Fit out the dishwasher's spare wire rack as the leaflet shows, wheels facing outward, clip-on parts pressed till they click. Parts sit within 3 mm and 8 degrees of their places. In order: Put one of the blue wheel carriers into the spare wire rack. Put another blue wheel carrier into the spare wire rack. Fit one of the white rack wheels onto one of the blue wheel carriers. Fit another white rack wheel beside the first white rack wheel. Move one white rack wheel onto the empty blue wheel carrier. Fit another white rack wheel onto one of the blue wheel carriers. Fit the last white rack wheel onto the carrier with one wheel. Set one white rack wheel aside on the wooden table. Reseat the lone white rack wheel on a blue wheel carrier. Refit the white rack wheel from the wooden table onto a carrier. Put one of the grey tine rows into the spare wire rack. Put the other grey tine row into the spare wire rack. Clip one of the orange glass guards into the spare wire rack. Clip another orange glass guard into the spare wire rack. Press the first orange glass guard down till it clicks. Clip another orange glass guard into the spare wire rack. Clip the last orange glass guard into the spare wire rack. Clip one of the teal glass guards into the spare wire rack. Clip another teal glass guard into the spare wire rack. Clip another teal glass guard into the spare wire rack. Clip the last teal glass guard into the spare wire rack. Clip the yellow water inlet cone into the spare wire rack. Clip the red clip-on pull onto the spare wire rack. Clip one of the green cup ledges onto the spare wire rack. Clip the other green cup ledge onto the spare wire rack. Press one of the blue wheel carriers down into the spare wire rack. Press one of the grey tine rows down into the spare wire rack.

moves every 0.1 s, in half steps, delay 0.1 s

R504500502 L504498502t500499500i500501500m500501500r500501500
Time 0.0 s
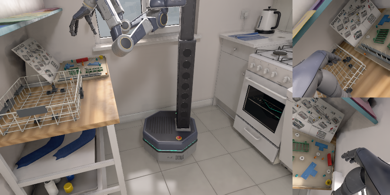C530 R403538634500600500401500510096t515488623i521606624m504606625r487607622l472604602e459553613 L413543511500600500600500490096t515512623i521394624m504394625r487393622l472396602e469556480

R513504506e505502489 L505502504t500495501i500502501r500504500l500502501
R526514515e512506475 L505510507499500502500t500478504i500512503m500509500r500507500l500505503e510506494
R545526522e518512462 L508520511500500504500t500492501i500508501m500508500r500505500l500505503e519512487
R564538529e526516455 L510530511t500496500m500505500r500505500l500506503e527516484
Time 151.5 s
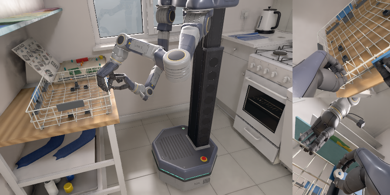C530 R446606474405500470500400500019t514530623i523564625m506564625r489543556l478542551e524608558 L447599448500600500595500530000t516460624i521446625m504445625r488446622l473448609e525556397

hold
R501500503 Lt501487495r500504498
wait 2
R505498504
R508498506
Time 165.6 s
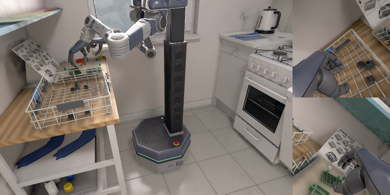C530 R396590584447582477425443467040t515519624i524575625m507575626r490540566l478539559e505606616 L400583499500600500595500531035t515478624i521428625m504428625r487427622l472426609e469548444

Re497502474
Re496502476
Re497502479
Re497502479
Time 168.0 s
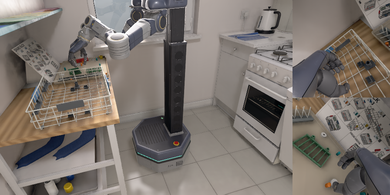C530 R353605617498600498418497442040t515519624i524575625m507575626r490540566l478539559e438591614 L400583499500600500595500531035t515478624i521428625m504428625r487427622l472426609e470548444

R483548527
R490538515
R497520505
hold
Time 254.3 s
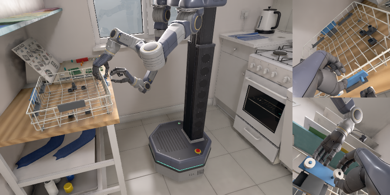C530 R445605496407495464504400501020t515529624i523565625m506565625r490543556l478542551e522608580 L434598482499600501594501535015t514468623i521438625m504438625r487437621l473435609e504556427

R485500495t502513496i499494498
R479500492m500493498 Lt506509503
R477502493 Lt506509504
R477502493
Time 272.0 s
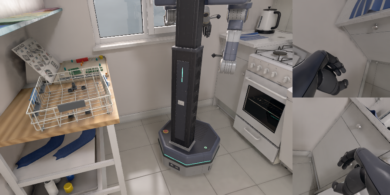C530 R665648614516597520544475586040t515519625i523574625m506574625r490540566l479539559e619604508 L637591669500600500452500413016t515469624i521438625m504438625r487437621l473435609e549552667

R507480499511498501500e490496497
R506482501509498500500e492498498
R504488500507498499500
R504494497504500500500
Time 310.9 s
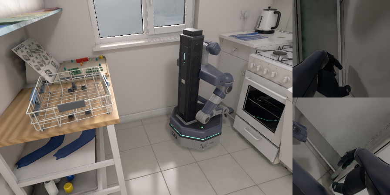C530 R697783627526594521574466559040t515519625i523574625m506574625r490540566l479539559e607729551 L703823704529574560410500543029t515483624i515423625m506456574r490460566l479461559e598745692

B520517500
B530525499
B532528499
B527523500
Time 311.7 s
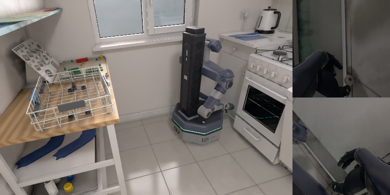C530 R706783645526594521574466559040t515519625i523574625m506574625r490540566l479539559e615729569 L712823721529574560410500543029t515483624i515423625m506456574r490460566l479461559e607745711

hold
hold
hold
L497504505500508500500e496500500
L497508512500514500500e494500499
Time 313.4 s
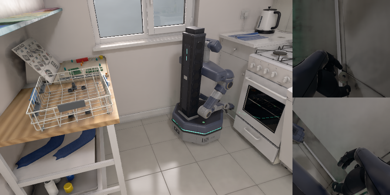C530 R706783645526594521574466559040t515519625i523574625m506574625r490540566l479539559e615729569 L713829726533574558413500549029t515483624i515423625m506456574r490460566l479461559e609748703

Lt500492500i500507500m500501500r499500500l500500501
Lt500489500i500511500m500500501
Lt500493500m500500501r500500501
Lt500497499i501504499m500499500r500500499l501500499
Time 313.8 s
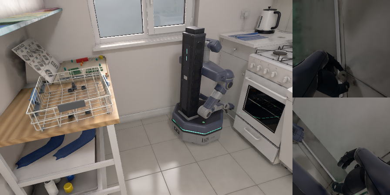C530 R706783645526594521574466559040t515519625i523574625m506574625r490540566l479539559e615729569 L712829726533574558413500549014t515474624i515432625m506457574r490460566l478461560e609748703

Lt500494498i501507498m500500497r500500497l501500497
Lt500490497i501510497r500500497
Li501509498m500500497r500500497l501500497
Lt501491498i501509498m500500497r500500497
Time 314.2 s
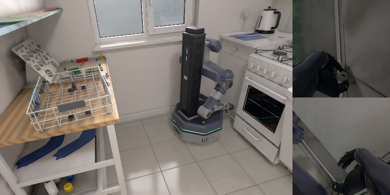C530 R706783645526594521574466559040t515519625i523574625m506574625r490540566l479539559e615729569 L712829726533574558413500549012t515472623i515434625m506457572r490460564l479461557e609748703

Lm500500497r500500497l501499498
Lt501491498m500500497r500500497l500499498
Lt501490498i501509498m500500497r500499497l500500498
Lm500500497l500500498
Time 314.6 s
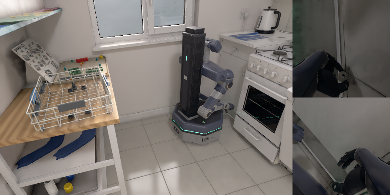C530 R706783645526594521574466559040t515519625i523574625m506574625r490540566l479539559e615729569 L712829726533574558413500549012t516472624i515434625m506456568r490460560l479460554e609748703

Li501510498m500500497r500499497l500499498
hold
Lt500491498m500499498r500499498l500499499
hold
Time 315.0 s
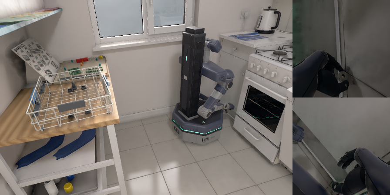C530 R706783645526594521574466559040t515519625i523574625m506574625r490540566l479539559e615729569 L712829726533574558413500549012t516472624i515434625m507456565r490459557l478459552e609748703

hold
L499492497m500499499r500498499l500499499e494494522
L497488496e490492535
L494484490e488490534
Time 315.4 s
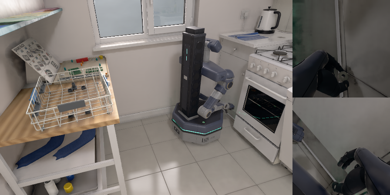C530 R706783645526594521574466559040t515519625i523574625m506574625r490540566l479539559e615729569 L712828726533574558413500549013t516472624i515434625m507455563r490457556l478458551e608747704

L488484483e485490531
L483486476e482492520
L481492471e481494511
L484494473e488494512
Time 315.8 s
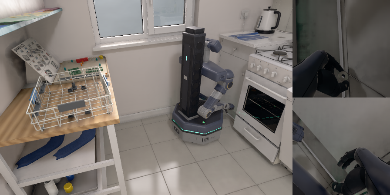C530 R706783645526594521574466559040t515519625i523574625m506574625r490540566l479539559e615729569 L709825721533574558413500549013t516472624i515434625m507455563r490457556l478458551e605745711

L487494476e493494514
L494496486
L498498495
hold
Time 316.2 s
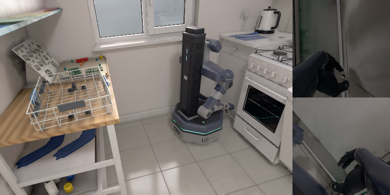C530 R706783645526594521574466559040t515519625i523574625m506574625r490540566l479539559e615729569 L707824717533574558413500549013t516472624i515434625m507455563r490457556l478458551e603744713

hold
hold
Le505496513
Le510492529
Le514490536
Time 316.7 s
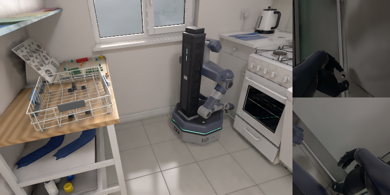C530 R706783645526594521574466559040t515519625i523574625m506574625r490540566l479539559e615729569 L707824717533574558413500549013t516472624i515434625m507455563r490457556l478458551e603744714

L499500502500500500500
hold
hold
hold
hold
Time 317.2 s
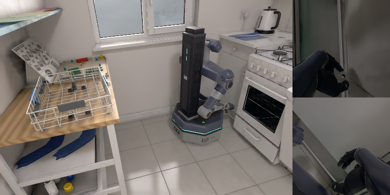C530 R706783645526594521574466559040t515519625i523574625m506574625r490540566l479539559e615729569 L707824717533575558413501548013t516472624i515434625m507455563r490457556l478458551e604743715

hold
R500496500 L500496500
R500490500e500490500 L500490500e500490500
R500482500e500480500 L497482501e500480500
R500472500e500470500 L497474505e500470500
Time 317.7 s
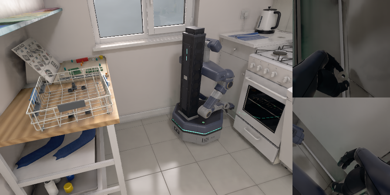C530 R706781645526594521574466559040t515519625i523574625m506574625r490540566l479539559e615729569 L707822717533575558413501548013t516472624i515434625m507455563r490457556l478458551e604743715

R500466500e500464500 L498466504e500464500
R500458500e500458500 L498458504e499458502
R500452500e500456500 L497452505e497454505
R498446499e498456499 L497446505e497452512
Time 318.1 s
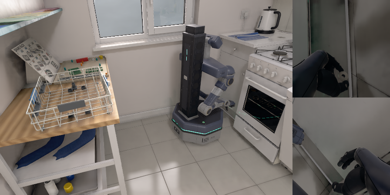C530 R706773645526594521574466559040t515519625i523574625m506574625r490540566l479539559e615721569 L708814716533575558412501548013t516472624i515434625m507455563r490457556l478458551e604735715

R500502500e500502500 L500500500500500500500
hold
hold
hold
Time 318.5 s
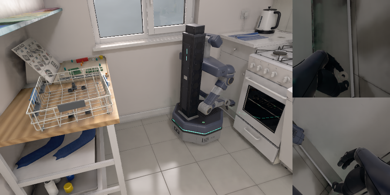C530 R706772645526594521574466559040t515519625i523574625m506574625r490540566l479539559e615719569 L708813716533575558412501548013t516472624i515434625m507455563r490457556l478458551e604733715

Lt499491498i502510497
hold
R498494499 L500496500
R498488499e498488499 L500490500e500490500
R499480502e500478500 L498480499e500478500
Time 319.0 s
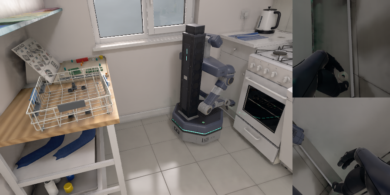C530 R706772645526594521574466559040t515519625i523574625m506574625r490540566l479539559e615719569 L708813716533575558412501548013t514473624i516435625m507455563r490457556l478458551e604733715

R499470502e502468501 L498470504e500468500
R500462500e500462500 L498462504e499462502
R500454500e500458500 L497454505e497456505
R500448500e498456499 L499446506e497452512
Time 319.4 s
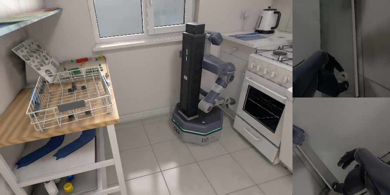C530 R706765645526594521574466559040t515519625i523574625m506574625r490540566l479539559e615713569 L708807715533575557413501548013t514473624i516435625m507455563r490457555l478458551e604727715

R498502499e500502500 L500502500500500500500t501490498i501509498
R500500500
hold
hold
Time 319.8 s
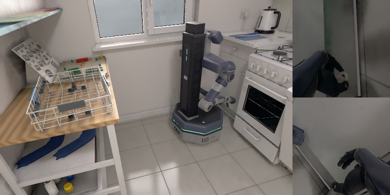C530 R706763645526594521574466559040t515519625i523574625m506574625r490540566l479539559e615712569 L708805715533575557413501549013t514472624i515434625m507455563r490457555l478458551e604726715

hold
hold
Le493506481
Le487510458
Le489510450
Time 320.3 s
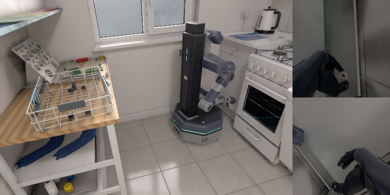C530 R706763645526594521574466559040t515519625i523574625m506574625r490540566l479539559e615712569 L708805715533575557413502549013t515472624i515434625m507455563r490457555l478458551e603726713

Le492508456
Le494508462
Lt502490497e496506467
Le499504471
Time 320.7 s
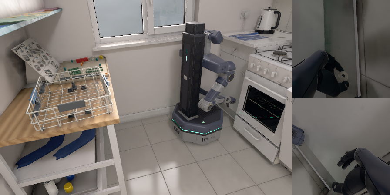C530 R706763645526594521574466559040t515519625i523574625m506574625r490540566l479539559e615712569 L708805715533575557413502549013t515472624i515434625m507455563r490457555l478458551e601728703

Le500502473
Le500502478
Le501502480
hold
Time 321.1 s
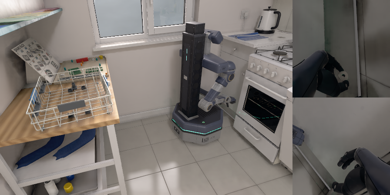C530 R706763645526594521574466559040t515519625i523574625m506574625r490540566l479539559e615712569 L708805715534575557413502549013t516472624i515434625m507455563r490457555l478458551e601729697

Le501502485
hold
hold
hold
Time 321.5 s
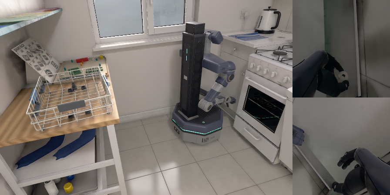C530 R706763645526594521574466559040t515519625i523574625m506574625r490540566l479539559e615712569 L708805715534575558413502549013t516472624i515434625m507455563r490457555l478458551e601730694

B499499500
B495496500
B488489500
B479482500
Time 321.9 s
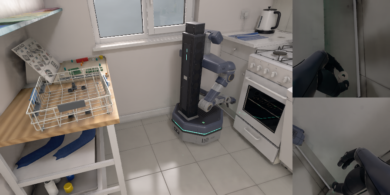C530 R705764643526594521574466559040t515519625i523574625m506574625r490540566l479539559e615712568 L707805714533575557413502549013t516472624i515434625m507455563r490457556l478458551e601730693

B471475500
B464470500
B459465500
B455461501
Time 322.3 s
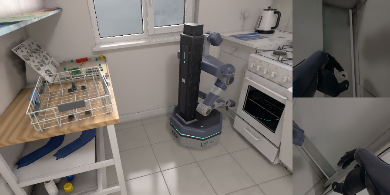C530 R698763627526594521574466559040t515519625i523574625m506574625r490540566l479539559e608712554 L699805698533575557413502549013t516472624i515434625m507455563r490457556l478458551e594730679

Lt499491498 B452458501
B450457500
L500498500 B449457500
B450458501
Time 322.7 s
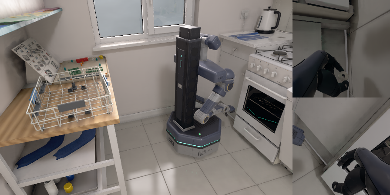C530 R686763602526594521574466559040t515519625i523574625m506574625r490540566l479539559e596712529 L687805672533575557413501549013t515472624i515434625m507455563r490457556l478458551e582730655

B453460501
B458463500
B463468500
B469474500
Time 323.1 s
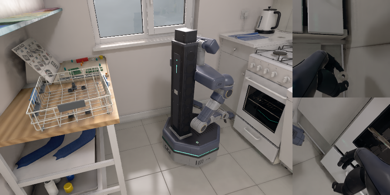C530 R674763578527594521573466559040t515519625i523574625m506574625r490540566l479539559e585712505 L676805649533575558413501549013t515472624i515434625m507455563r490457556l478458551e570730630

B476480500
B484486500
B492493500
Lt501490498
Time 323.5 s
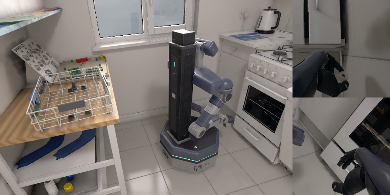C530 R669763567527594521573466559040t515519625i523574625m506574625r490540566l479539559e578712492 L670805638533575558413501548013t515472624i515434625m507455563r490457556l478458551e564730617

hold
hold
hold
hold
R500498500 L500496500
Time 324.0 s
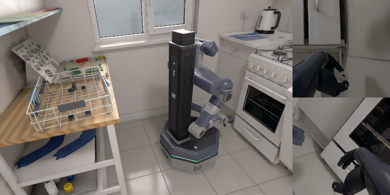C530 R669763567526594521573466559040t515519625i523574625m506574625r490540566l479539559e578712492 L670805638533575557413501548013t515472624i515434625m507455563r490457556l478458551e564730617

R500492500e500492500 L500492500e500492500
R500484500e500484500 L500486500e501486498
R500478500e500478500 L500480500e501478498
R498474499e500472500 L500472500e500474500
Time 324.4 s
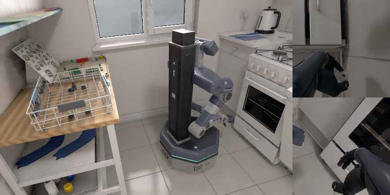C530 R669762567526594521573466559040t515519625i523574625m506574625r490540566l479539559e578710492 L670803638533575557413501549013t515472624i515434625m507455563r490457556l478458551e564728617

R498468499e500466500 L500466500e500466500
R500462500e500462500 L500460500e500462500
R500456500e500460500 L500456500e499458502
R500450500e500458500 L500450500e496458505
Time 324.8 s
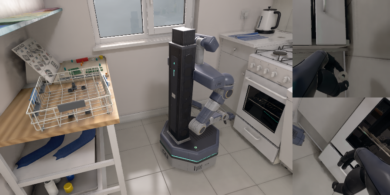C530 R669755567526594521573466559040t515519625i523574625m506574625r490540566l479539559e578703491 L670796638533575557413501549013t515472624i515434625m507455563r490457556l478458551e563721617

R500450500e498458499 L500450500e495458506
R500454500e500458500 L500454500e496458503
R498458499e500458500 L500458500e500458500
R498458499e500458500 L500458500e500458500
